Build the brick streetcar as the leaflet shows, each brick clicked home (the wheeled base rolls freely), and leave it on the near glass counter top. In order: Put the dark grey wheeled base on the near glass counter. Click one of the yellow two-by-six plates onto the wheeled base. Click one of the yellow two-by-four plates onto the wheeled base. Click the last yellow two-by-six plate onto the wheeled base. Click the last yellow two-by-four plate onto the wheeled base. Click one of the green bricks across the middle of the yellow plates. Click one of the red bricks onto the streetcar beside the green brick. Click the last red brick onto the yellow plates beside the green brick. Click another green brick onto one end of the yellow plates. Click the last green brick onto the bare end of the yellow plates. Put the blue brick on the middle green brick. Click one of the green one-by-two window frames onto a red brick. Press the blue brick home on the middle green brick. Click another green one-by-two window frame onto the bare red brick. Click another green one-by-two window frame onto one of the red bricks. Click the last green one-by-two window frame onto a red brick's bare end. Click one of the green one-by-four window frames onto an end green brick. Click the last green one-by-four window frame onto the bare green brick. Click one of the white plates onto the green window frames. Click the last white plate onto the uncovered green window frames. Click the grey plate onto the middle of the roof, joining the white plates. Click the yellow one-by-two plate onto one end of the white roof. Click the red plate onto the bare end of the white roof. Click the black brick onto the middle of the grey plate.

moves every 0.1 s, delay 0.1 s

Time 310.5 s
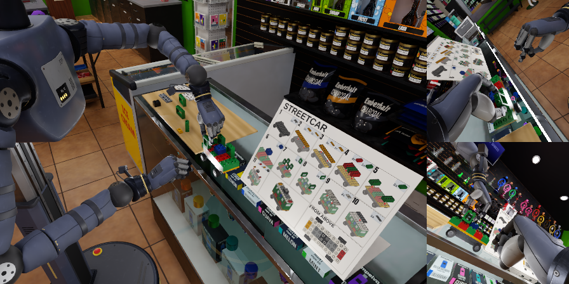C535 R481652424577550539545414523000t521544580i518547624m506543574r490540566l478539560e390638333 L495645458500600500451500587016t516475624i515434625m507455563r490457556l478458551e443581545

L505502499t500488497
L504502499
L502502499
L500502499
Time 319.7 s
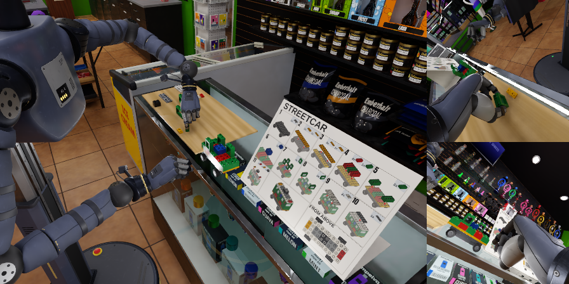C535 R481652424577550539545414523000t521544580i518547624m506543574r490540566l478539560e390638332 L473660507500600500494500600014t515475624i515434625m507457567r490460559l479460554e411582566

L500484500t501485496i503515496m500500497l500499498
L500478500t501484496i503516495m500499498
L499475500t501481495i502519494r499499499l500499499
L500479500t502479494i503521493m500499499l500499499
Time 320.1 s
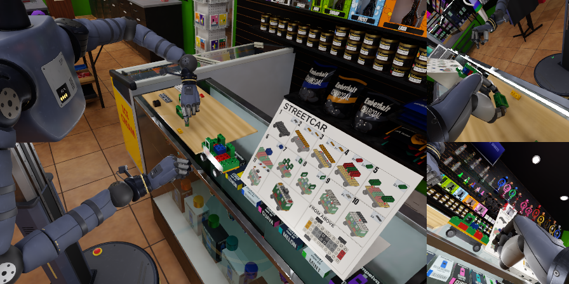C535 R481652424577550539545414523000t521544580i518547624m506543574r490540566l478539560e390638332 L473652507500600500494500600015t515475624i516434625m507456563r490459557l478459552e410580567

L500489500r500498499
hold
hold
L503491494500499500500t502480495i502519494
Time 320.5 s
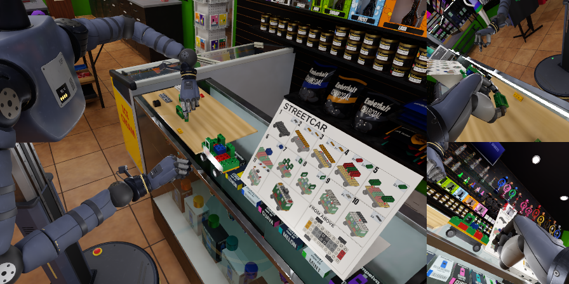C535 R481652424577550539545414523000t521544580i518547624m506543574r490540566l478539560e390638332 L473648507500600500494500600015t515475624i516434625m507455563r490457556l478458551e408578568

L506482487500497500500t501483496i501517495
L510479478500496500500t501484496i501516495
L514480469500494500500t502486496i502515496e518496494
L518481462500493500500i502514496e526496490
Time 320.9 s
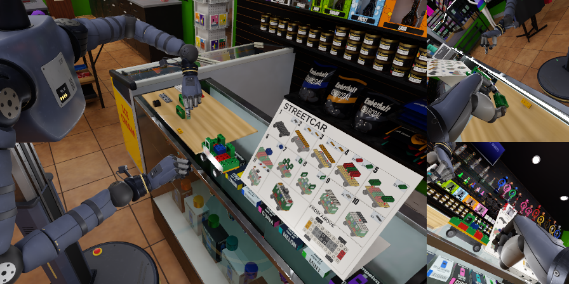C535 R481651424577550539545414523000t521544580i518547624m506543574r490540566l478539560e390638332 L476641500500600500489500599015t515475624i515434625m507455563r490457556l478458551e411578567

L520483458500492500500t501487497i502513497e530497487
L521485456499491500500
L521485455499490500500i502512497
L521488455500489500500t500488497
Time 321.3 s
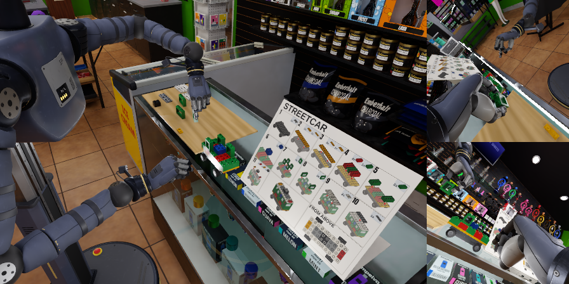C535 R481652424577550539545414523000t521544580i518547624m506543574r490540566l478539560e390638333 L484634482499600500477500597016t515475624i515434626m507455563r490457556l478458551e423576562

L521491454500489500500
L522495454499490499500e534497473
L522498454499491499500e533496471
L521500454500491500500
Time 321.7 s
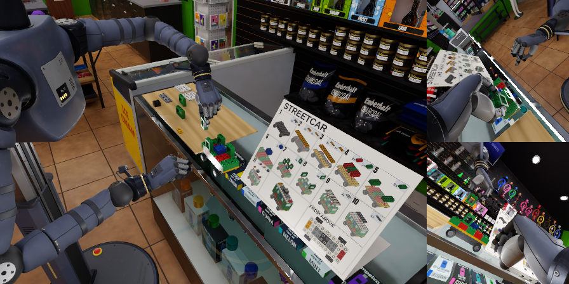C535 R481652424577550539545414523000t521544580i518547624m506543574r490540566l478539560e390638333 L493631463499600499462500593015t515475624i515434626m507455563r490457556l478458551e438576551

L520503455500491500500
L518510460500493499500
L515518468500494499500
L509524481
